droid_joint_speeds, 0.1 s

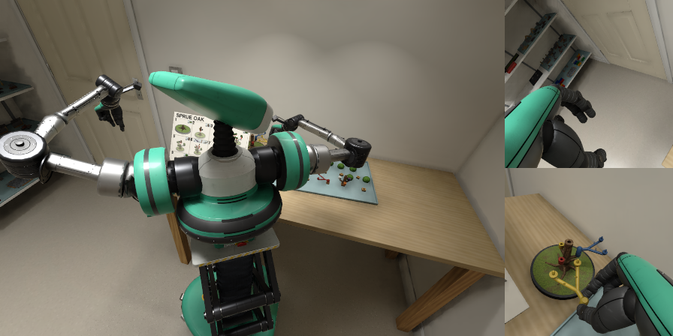R joints 20 82 -19 111 79 -46 35, 509 -329 125, 3 36 -93, 100 -6 1, 2, tips 15 34 124, 16 57 126, 7 45 63, -10 42 56, -22 41 51. L joints -8 110 35 115 82 -83 67, 475 368 331, 0 1 -100, -85 -53 0, 45, tips 15 -16 124, 24 -76 125, 6 -77 125, -10 -40 66, -21 -39 59. Torso joints 243. Base. Camera -513 91 835, 74 -23 -63, -28 -96 3

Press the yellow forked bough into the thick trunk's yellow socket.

[0.90, -1.07, -0.29, -0.47, -0.67, -0.81, 0.00, 1.00, 0.000, 0.000, 0.000, 0.000, 0.000, 0.000, 0.000, 0.000, 0.000, 0.000, 0.000, 0.000, 0.000, 0.000, 0.000, 0.00, 0.00, 0.00, 0.01, 0.00, 0.00, 0.01, 0.53, 0.000, 0.000, 0.000, 0.000, 0.000, 0.000, 0.000, 0.000, 0.000, 0.000, 0.000, 0.000, 0.000, 0.000, 0.000, 0.002, 0.000, 0.000, 0.00]
